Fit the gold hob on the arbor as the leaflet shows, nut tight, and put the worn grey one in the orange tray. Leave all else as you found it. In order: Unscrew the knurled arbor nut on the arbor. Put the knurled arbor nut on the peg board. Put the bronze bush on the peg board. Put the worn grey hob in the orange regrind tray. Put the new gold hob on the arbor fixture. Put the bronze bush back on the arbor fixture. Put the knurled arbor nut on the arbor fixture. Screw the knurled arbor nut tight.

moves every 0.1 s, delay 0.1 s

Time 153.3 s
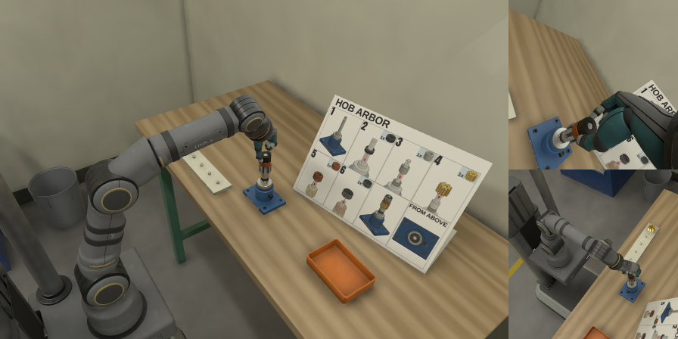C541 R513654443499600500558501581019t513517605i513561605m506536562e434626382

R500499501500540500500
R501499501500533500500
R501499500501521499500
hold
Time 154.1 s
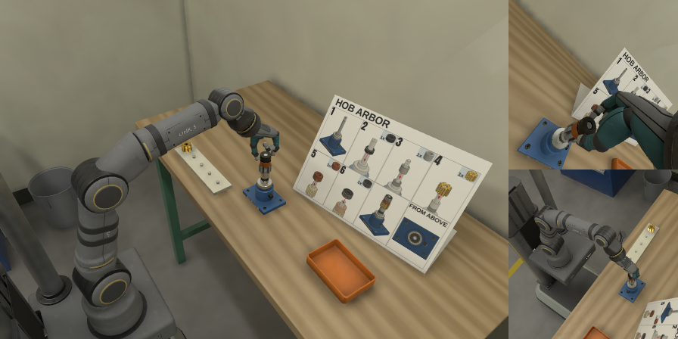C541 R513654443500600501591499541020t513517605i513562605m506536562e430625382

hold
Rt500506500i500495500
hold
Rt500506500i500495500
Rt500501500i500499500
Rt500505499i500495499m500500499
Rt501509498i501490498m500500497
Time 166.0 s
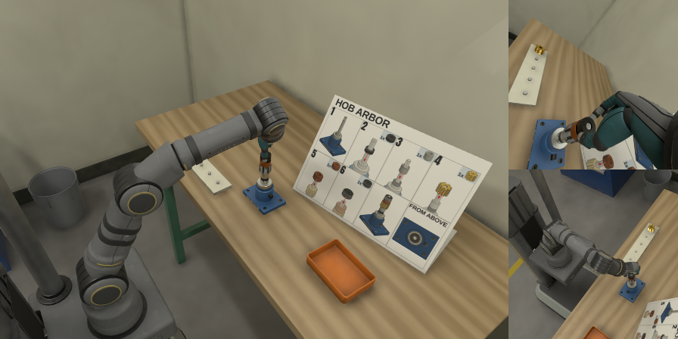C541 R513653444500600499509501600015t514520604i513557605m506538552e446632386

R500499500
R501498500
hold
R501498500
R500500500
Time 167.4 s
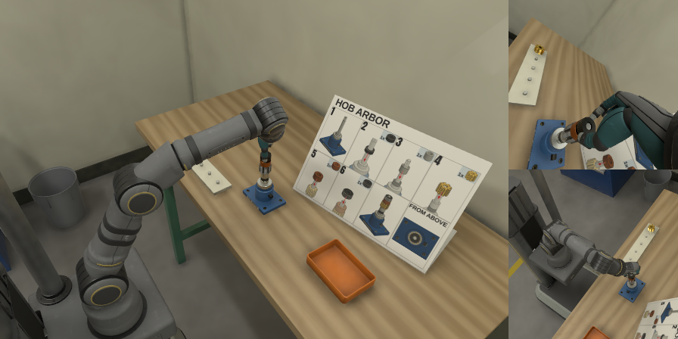C541 R513653444500600499510501600015t514520604i513557605m506538552e446632386

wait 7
Rt500506499i501494499
Rt500501500i500499500
Rt500499500i500501500
Rt500498500i500501500
Rt500498500i500502500
Ri500502500
Rt500499500
Ri500502500m500499503
Rm500499505
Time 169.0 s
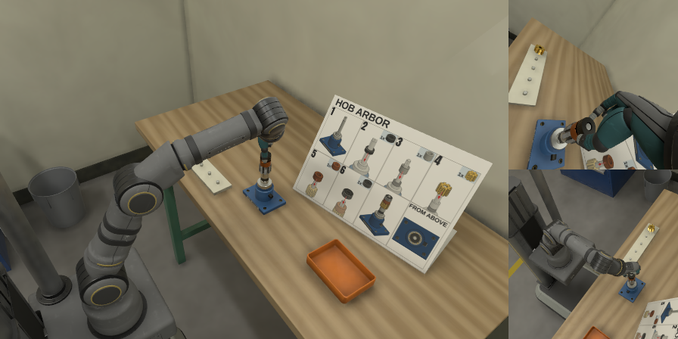C541 R513653444500600499510501600019t513517605i513560605m506538552e446632386

hold
Rt499500500m500500505
Rm500500505
hold
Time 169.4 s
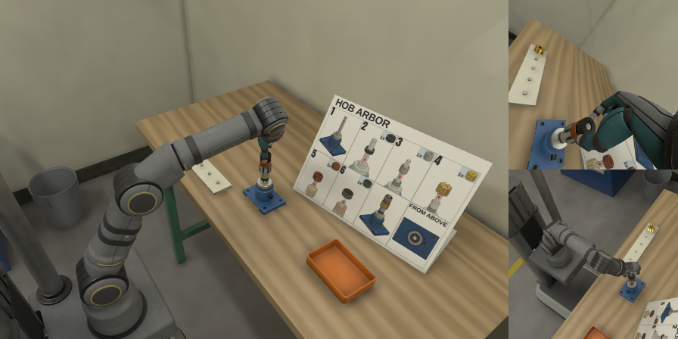C541 R513653444500600499510501600020t513517605i513561605m506537558e446632386

Rm500500503
hold
R500500500500505500500
R500500500500517500500
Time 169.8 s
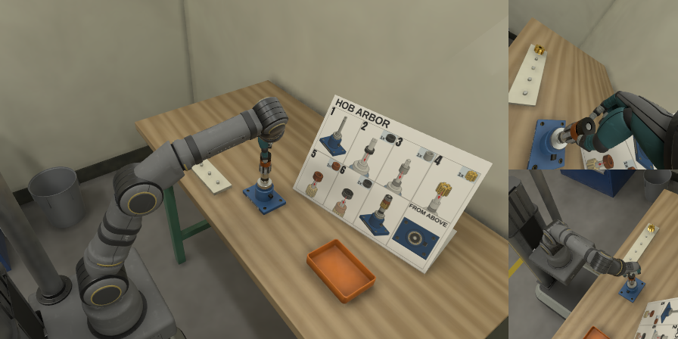C541 R513653444500600499510501600020t513517605i513561605m506537562e446632386

R500500499500529500500
R500499499500537500500
R500499499501539500500
R500499500501540500500
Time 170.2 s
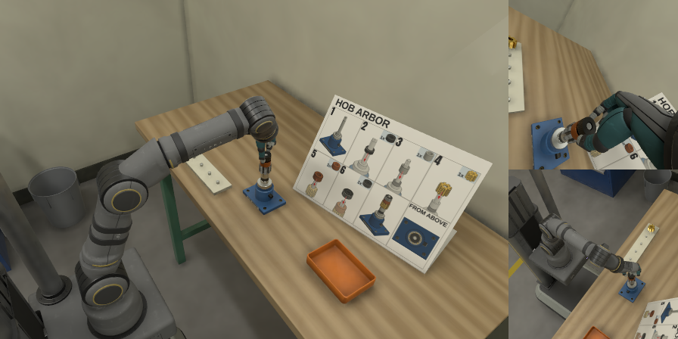C541 R513654444500600499541501591020t513517605i513561605m506537562e439628384

R500500500501539500500
R500499500500540500500
R500499500500540500500
R501499500500535500500
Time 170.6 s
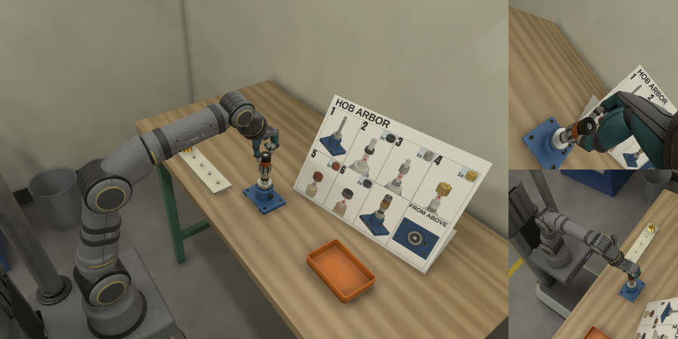C541 R513654443499600500577501564020t513517605i513561605m506537562e432626382

R501499500501523499500
hold
R501500500
hold
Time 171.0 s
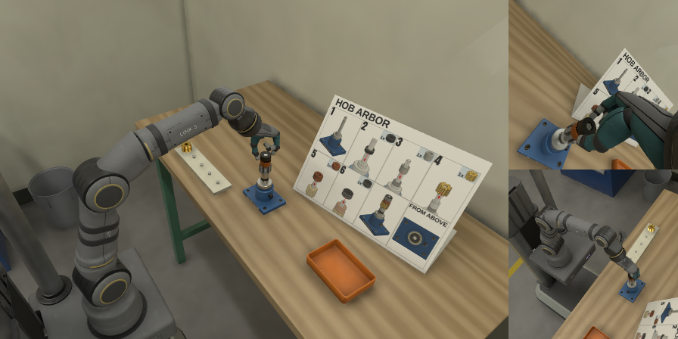C541 R513653443500600501591500541020t513517605i513561605m506537562e430626383

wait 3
Rt500505500i500496500
Ri500495500
Rt500505500
Rt500501500i500499500
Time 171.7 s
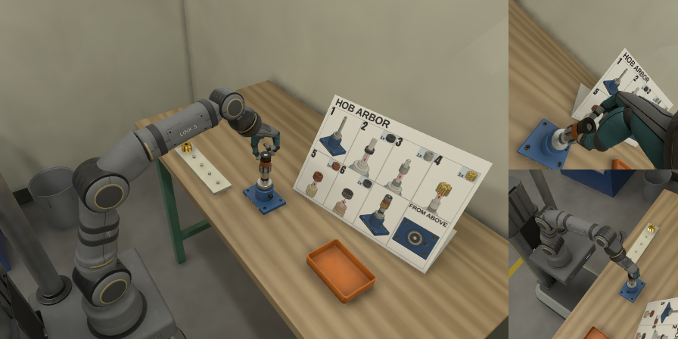C541 R513653443500600501591500542016t513519605i513559605m506537562e430626383

Rt500505499i500496499m500500499
Rt501509498i501492498m500500497
Rt501510498i501490498
Rt501511498i501490498m500500497
Rm500500497
hold
Rm500500497
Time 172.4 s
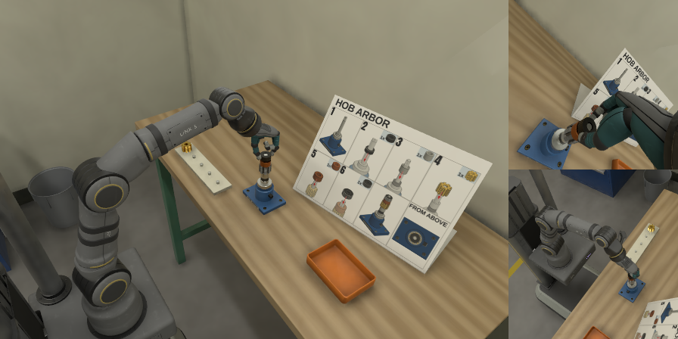C541 R513653443500600501591499542014t513520605i513557605m506537558e430626383

hold
hold
Rm500500498
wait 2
R501500500500495501500m500501498
R500500500499483501500
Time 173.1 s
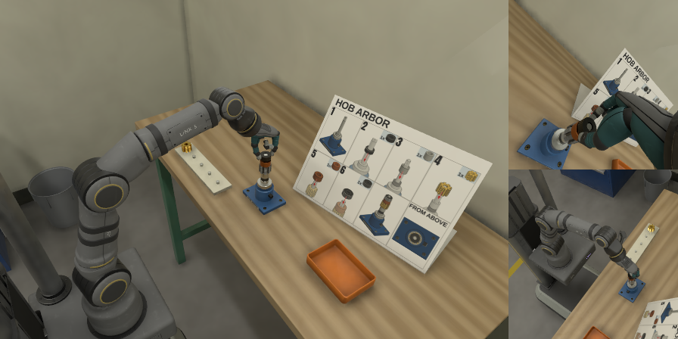C541 R513653443500600501591500542014t513520605i513557605m506537554e430626383

R500500500499471500500
R500500500500464500500
R501500500500461500500
R501500500500460500500
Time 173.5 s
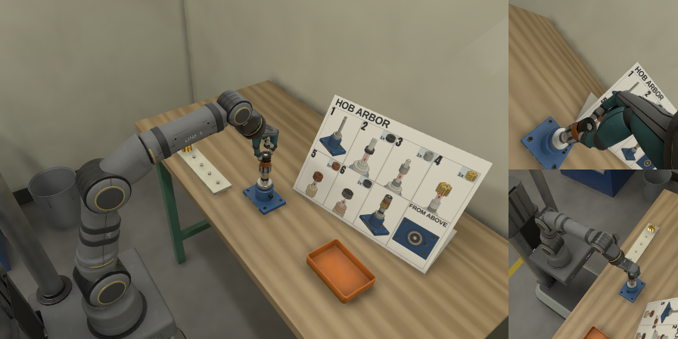C541 R513653444499600500574500568014t513521605i512558605m506538553e431626382

R501500500500460500500
R501500500500460500500
R501500500500460500500
R501500500500465500500
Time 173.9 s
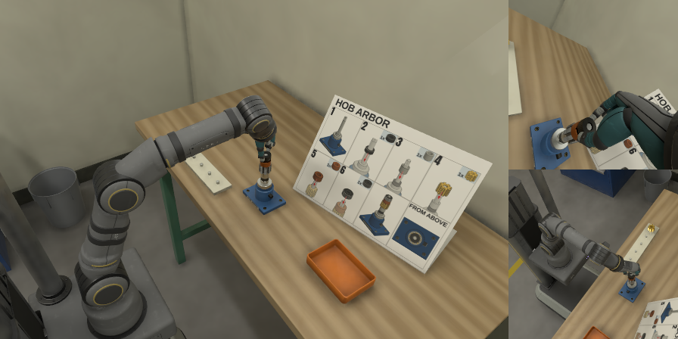C541 R513653444500600499535501593014t514520605i512557605m506538553e438628384

R501500500500476500500t499510497
hold
hold
hold
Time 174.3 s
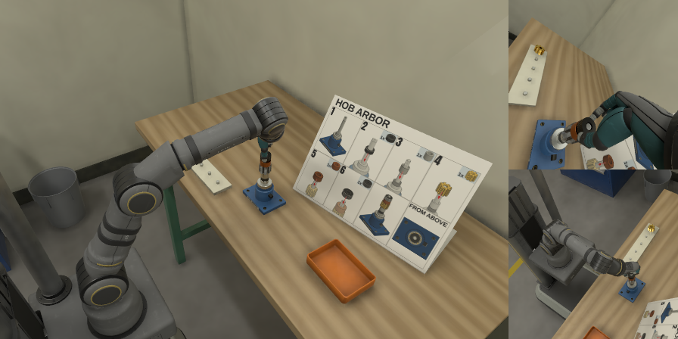C541 R513653444500600499509500600015t514520605i513557605m506538553e446632386

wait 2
R500499500
hold
R500498500
Rt498510498
R500498500
R500497500
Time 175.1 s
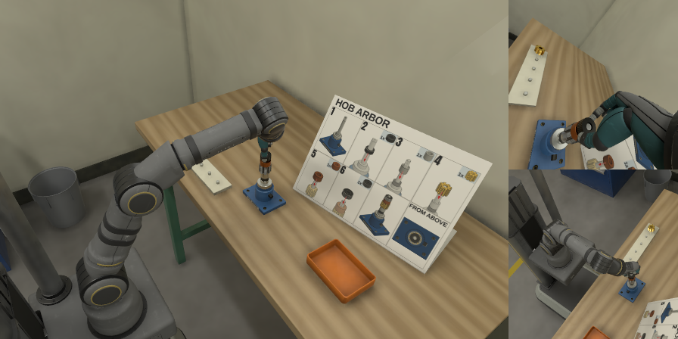C541 R513653444500600499509501600015t514520604i513557605m506538553e446632386

R500500500
hold
hold
hold
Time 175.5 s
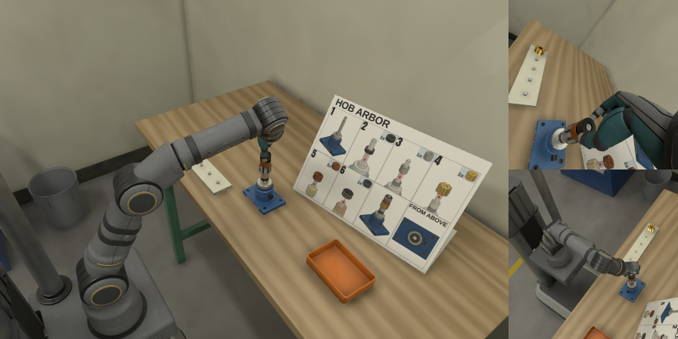C541 R513653444500600499510501600015t513520605i513557605m506538553e446632386

hold
hold
hold
hold
hold
hold
Rt501511498
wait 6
Rt500508498i501494498
Rt500502500i500498500
Rt500499500i500501500
Rt500499500i500501500
Rt500498500i500502500
Rt500498500i500503500
Rt500497500i500503500
Rt500498500i500503500m500500501
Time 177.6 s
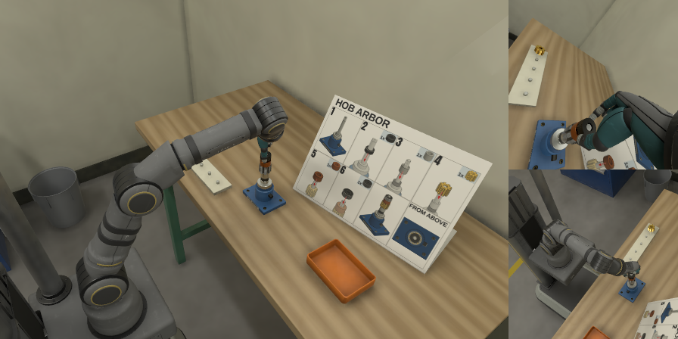C541 R513653444500600499509501600019t513517605i512560606m506538553e446632386

Rt500499500m500499505
Rt500501500
Rm499500505
Rm499500505
hold
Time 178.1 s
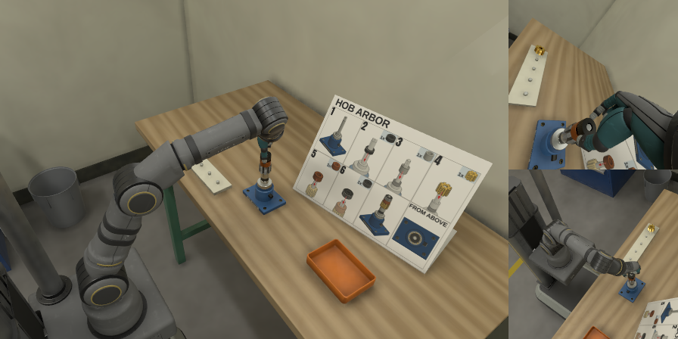C541 R513653444500600499509501600021t513516605i512562606m506537557e446632386

Ri500499500m500499503
Ri500499500m500500502
hold
R501500500500503500500
R501500500500514500500
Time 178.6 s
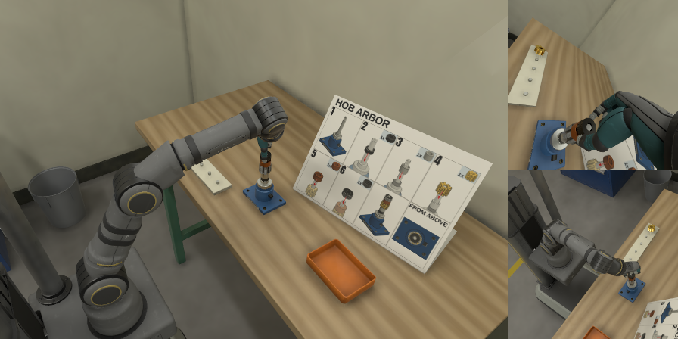C541 R513653444500600499509501600020t513517605i513562606m505537562e446632386

R501500499500527500500
R500499499500536500500
R500499499501539500500
R500499500501540500500
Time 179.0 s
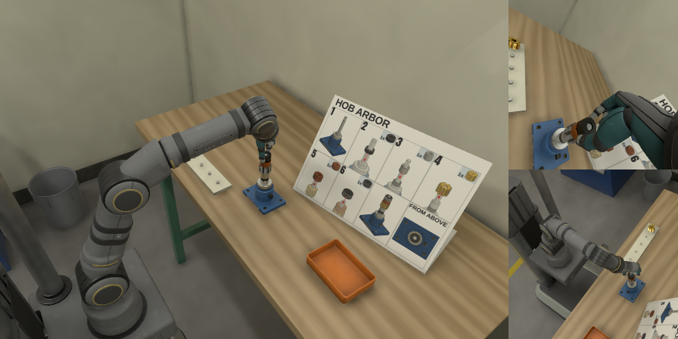C541 R513653444499600499538501592020t513517605i513562606m505537562e440629384

R500500500501540500500
R500499500500540500500
R501499500500539500500
R501499500500537500500
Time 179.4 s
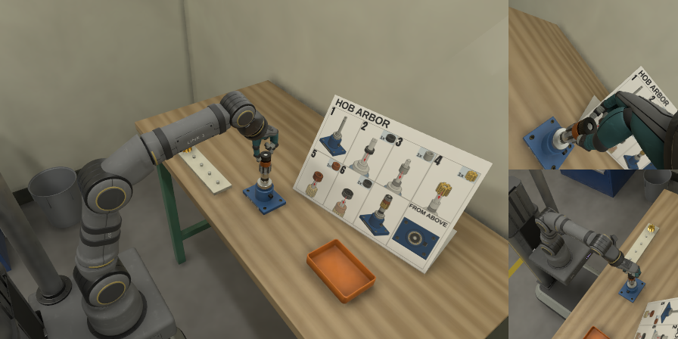C541 R513653443499600500576501565020t513517605i513562606m505537562e432626382

R501500499501526499500
hold
hold
hold
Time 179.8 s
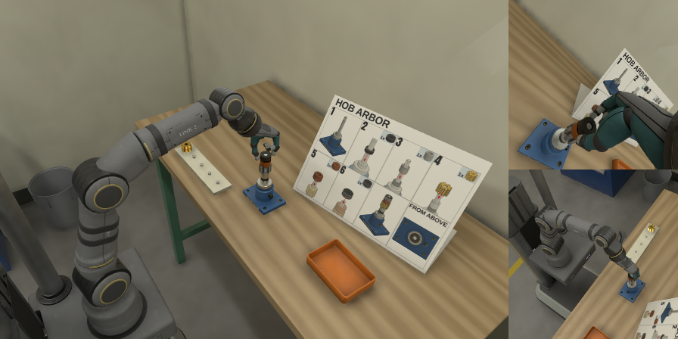C541 R513653443500600501591500541020t513517605i513562606m505537562e430626383

R501500500
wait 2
Rt500505500i500496500
Rt500506500i500494500
Rt500506500i500494500
Rt500501500
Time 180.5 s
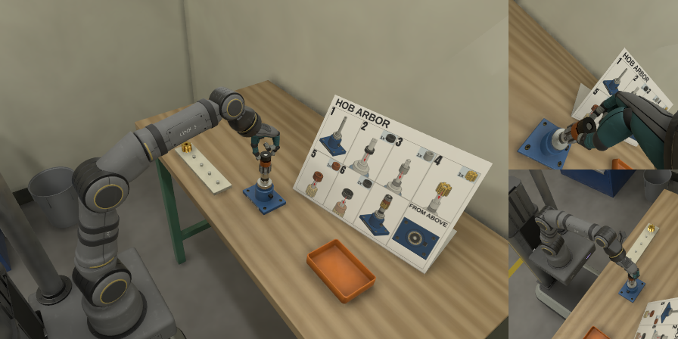C541 R513653443500600501591500541016t513519605i513559606m505537562e430626383

Rt500505499i501495499
Rt500509497i501491497m500500498
Rt500511497i501489497m500500497
Rt500512497
Rm500500497
hold
Rm500500497
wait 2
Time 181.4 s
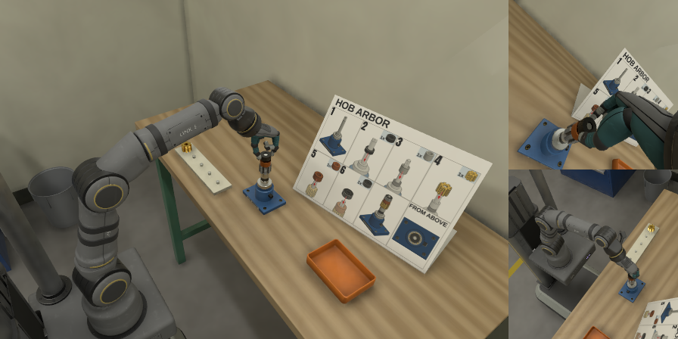C541 R513653443500600501591500541014t513521605i512558605m505537557e430626383

Rm500500498
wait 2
R501499500500497501500m500501498
R500499500499486501500
R501500500499473500500
R501499500500464500500
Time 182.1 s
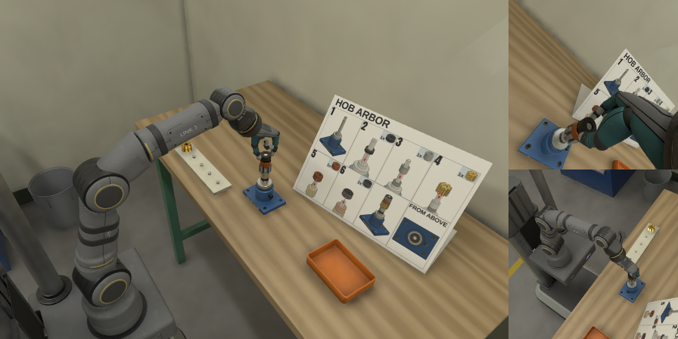C541 R513653443499600501589500545014t513521605i512558605m505538553e430626383

R501499500500461500500
R501499500500460500500
R501499500500460499500
R501500500500460500500
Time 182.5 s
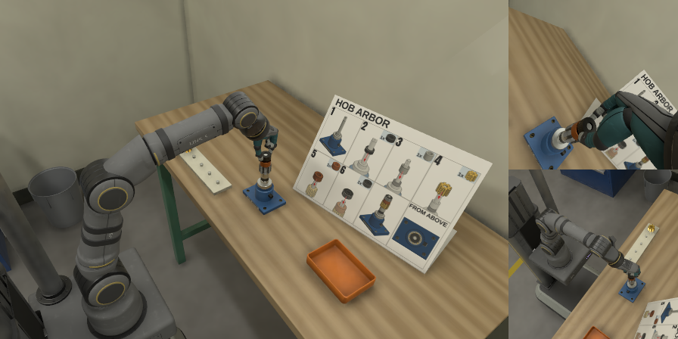C541 R513653443499600500562501578014t513521605i512558605m505538553e434626383

R500500500500460500500
R501500500500463500500
R500500500500474500500
hold
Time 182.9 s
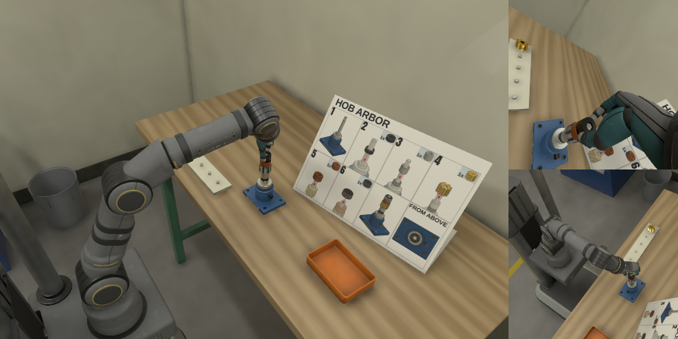C541 R513653444500600499521501598014t513521605i512557605m505538553e443630385

R500500500
hold
hold
hold
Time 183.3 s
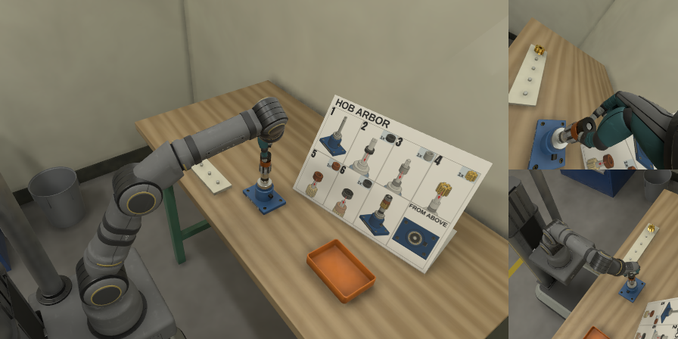C541 R513653444500600499510501599014t513521605i512557605m505538553e446632386

hold
R500499500
hold
hold
R500499500
R500498500
hold
R500497500
R500500500
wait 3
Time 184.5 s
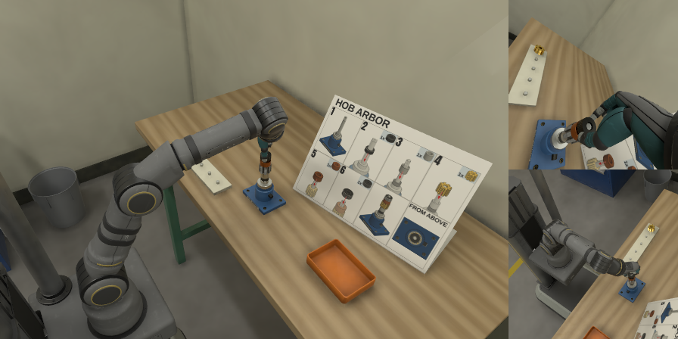C541 R513653444500600499510501599014t513521605i512557605m505538553e446631386

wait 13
Rt500507499i501493499
Rt500502500i500498500
Rt500499500i500501500
Rt500499500i500501500
Rt500498500i500502500
Rt500498500i500503500
Rt500497500
Rm500500501
Rt500499500m500499504
Ri501500500m500500505
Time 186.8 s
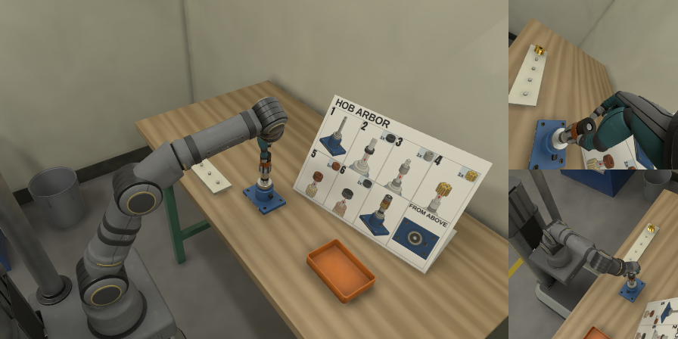C541 R513653444500600499510501599021t513516605i512562606m505538553e446632386

Rm500500505
Rm500500505
Rm500499504
Rm500500502
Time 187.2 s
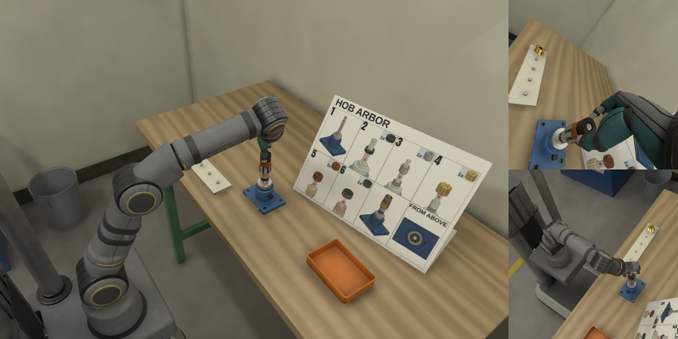C541 R513653444500600499510501599021t513516605i513562606m505537559e446632386

Rm500500501
Rm500500501
hold
R501500500500504500500
R501500500500516500500
R501500499500528500500
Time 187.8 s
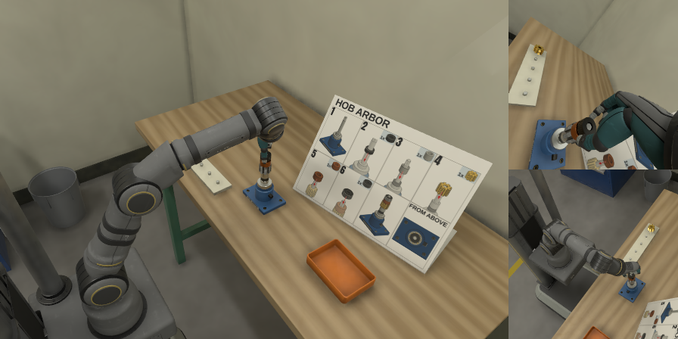C541 R513653444500600499512501599020t513516605i513562606m505537562e446631386

R500499499500536500500
R500499499501539500500
R500499500501540500500
R500500500501540500500
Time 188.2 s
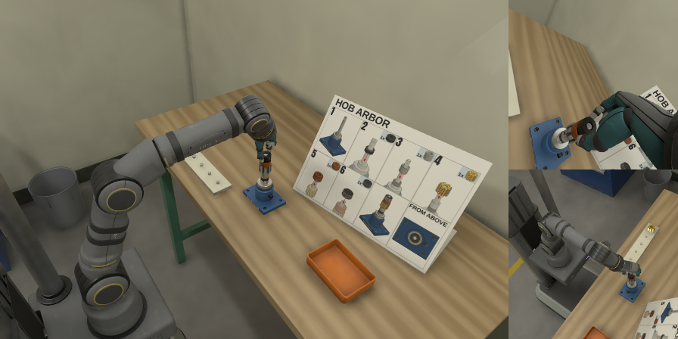C541 R513653443499600500550501586020t513516605i513562606m505537562e437628383

R500499500500539500500
R501499500500539500500
R501499500500536500500
R501499500501525499500
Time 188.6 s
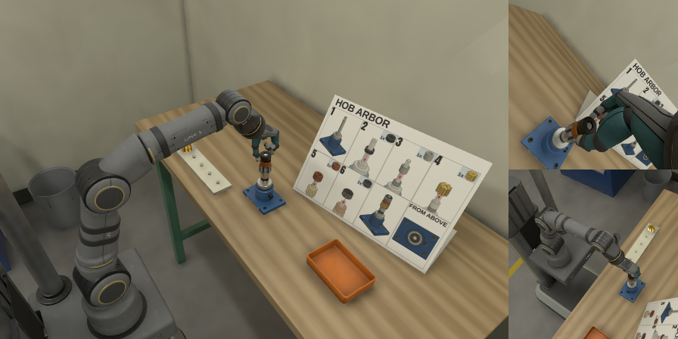C541 R513653443499600500583501555020t513516605i513562606m505537562e431626382

hold
hold
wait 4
Rt500506500i500495500
Rt500507500i500494500
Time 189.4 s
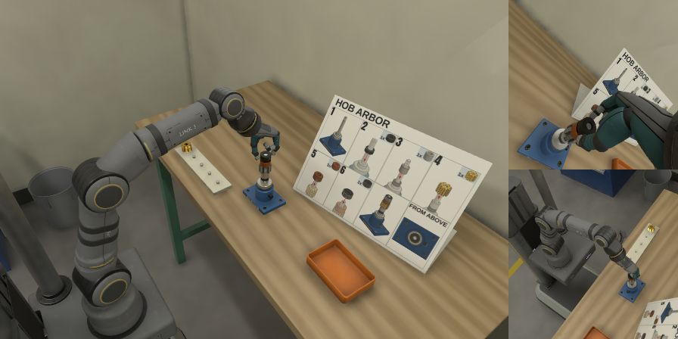C541 R513653443500600501591500541020t513516605i513562606m505537562e430626383

Ri500494500
Rt500502499i500497499
Rt500506498i501494498m500500499
Rt500510497i501490497m500500497
Rt500511497i501489497
Ri501490498m500500497
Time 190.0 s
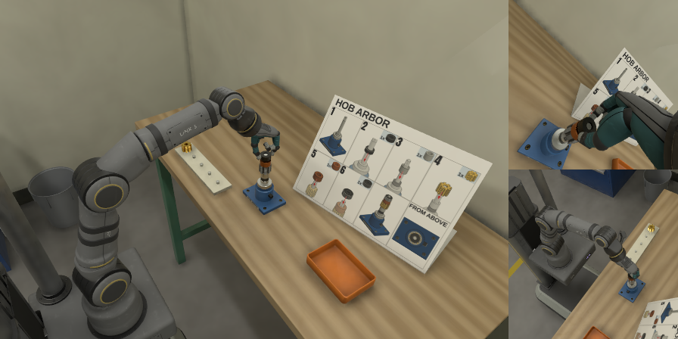C541 R513653443500600501591500541014t513521604i513558605m505537560e430626383

Rm500500497
hold
Rm500500497
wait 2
Rm500500498
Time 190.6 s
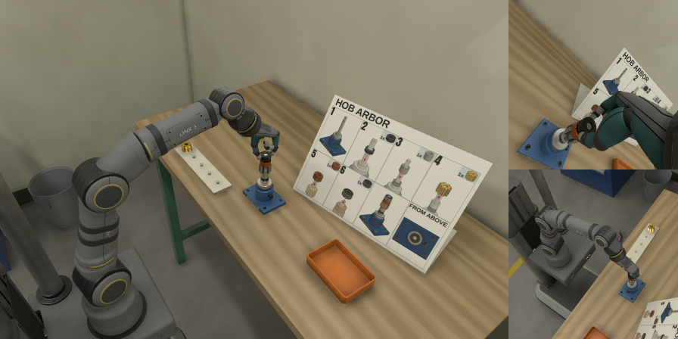C541 R513653443500600501591500541014t513521604i513558605m505537555e430626383

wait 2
R501500500500496501500m500501499
R501500500499485501500
R501500500499472500500
R501500500500464500500
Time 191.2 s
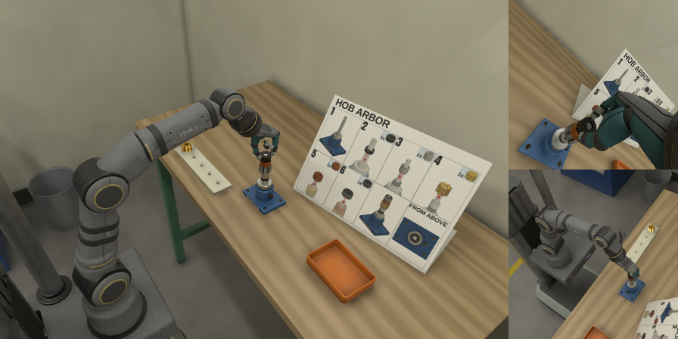C541 R513653443499600501589500545014t513521604i513558605m505537553e430626383

R501500499500461500500
R501500499500460500500
R501500500500460500500
R501499500500460500500
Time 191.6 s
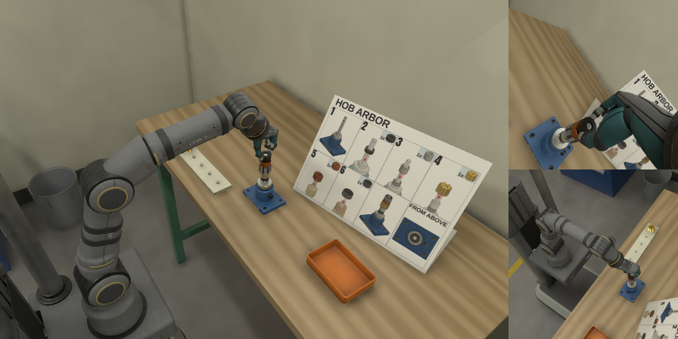C541 R513653443499600500562501578014t513521604i513558605m505538553e434626383

R501500500500460500500
R501500500500463500500
R500500500500475500500
hold
